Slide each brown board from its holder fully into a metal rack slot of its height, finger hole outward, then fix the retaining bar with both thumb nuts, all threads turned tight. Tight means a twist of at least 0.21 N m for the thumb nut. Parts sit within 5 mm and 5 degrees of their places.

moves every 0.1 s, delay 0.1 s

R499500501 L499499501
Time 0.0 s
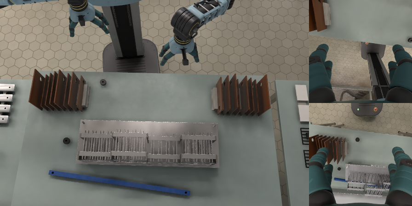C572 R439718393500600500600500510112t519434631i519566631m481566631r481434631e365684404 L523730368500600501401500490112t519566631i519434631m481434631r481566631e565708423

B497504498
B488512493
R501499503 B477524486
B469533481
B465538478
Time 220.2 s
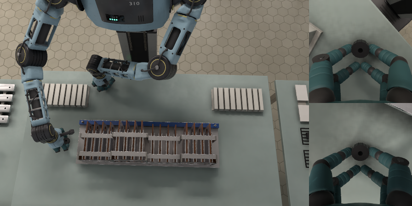C572 R391812301500600499531499405026t519479630i519521631m481508627r481492627e379736374 L437812373500600499578501562025t519521631i519479631m481491627r481509627e508731358

R502487502t500508498m500501501r500498501 L501487500t500495499i500509498
R502483503t500507498i500488497m500502501r500498501 L502483501i500508498m500497501r500503501
R504480507501500500500t500506498i500490497m500503501r500496501 L510482498500499500500t500496499i500507498m500497501r500503501
R510477512i500491497m500504501r500496501 L523484494500498500500i500506498m500496501r500504501e522489485
R519470520t500505499i500491498m500504501r500496501 L540486488500496500500t500497499e537488480
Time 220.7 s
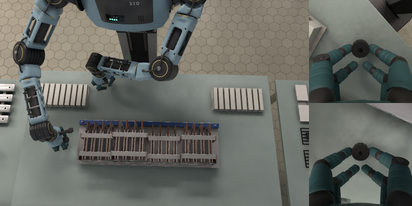C572 R393805302500600500531499405027t519479631i519522631m481511628r481489628e376735376 L440806372500600499578501563026t519521631i519479631m481486629r481513629e511728355

R529462528t500506498i500490497m500501500r500499500 L556488481500494500500e552486477
R535457534t500508498i500486496m500497499r500503499e480492516 L567488477500493500500t500495499i500508498m500501500r500499500e563485479
R538455536t500509497i500485495m500495498r500505498 L572489476501492500500t500493498i500511497m500504499r500496499e569483484
R533461534t500509497i500484495m500495498r500505498 L573490477501492499500t500492498i500513496m500506498r500494498
R525470528i500485495m500497499r500503499 L573491479501492499500i500512496
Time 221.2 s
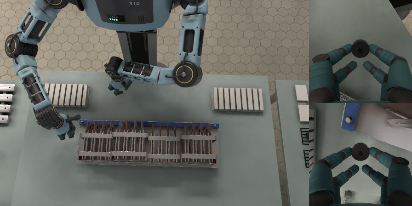C572 R405789314500600499531499405026t519479630i519522631m481509627r481491627e368732383 L465802364499600499572502570025t519521631i519479631m481487629r481512629e536722347

R516481519501500499500t500508498m500499500r500501500 L574491478500492499500t500494498i500510497m500501499r500499499
Ri500486496m500501501r500499501 L574491478500492499500t500495499i500508498m500498501r500502501
R504496505t500507498i500487496m500502501r500498501 L574491477500492499500t500496499i500507498m500495501r500505501e569474516
Ri500488496m500503501r500497501 L575490477500493499500i500506498
Rt500506499i500490497m500504501r500497501 L574490477500493499500t499497499m500496501r500504501
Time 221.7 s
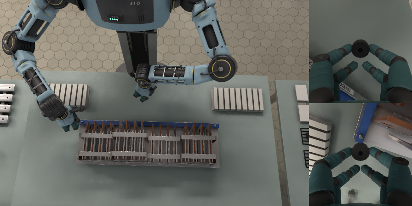C572 R409785319501600500531499405026t519479630i519522631m481509628r481491627e367731384 L495798354499600499564502577026t519521631i519479631m481486629r481513629e566712352

Rr500497501 L575491476501492499500t499495499i500508498m500500501r500500501
Ri500489497r500499501 L575491475501492499500t500493498i500511497m500504499r500496499
Rm500500501 L575491476500492499500t500491498i500514496m500507498r500493498
L574490477500492499500t500492498i500512496m500505498r500495498
Ri500490497 L572489478500492499500t500494498i500510497m500501500r500499500e536482546
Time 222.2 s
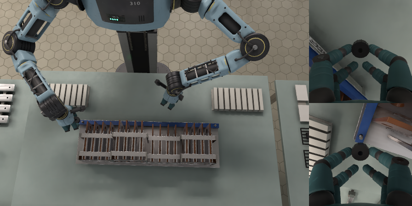C572 R409784319501600500531500405027t519479631i519522631m481512629r481488629e367732384 L525794344499600499555501583025t519520631i519479631m481490628r481510628e589704370

Rt500506498i500491497m500501500r500499500 L571488478500492499500t500496499i500508498m500496501r500504501e528483542
Rt500505499i500492498m500502500r500497501 L571488476500492499500t500497499i500506498m500494502r500506502
Rt500504499i500493498m500503500 L572489474500492500500t500497499i500504499m500494502r500506502
L572490475500492500500t500497499
Rt500505499i500492498m500501500 L571491475500493499500t500495499i500507498m500499500r500500499
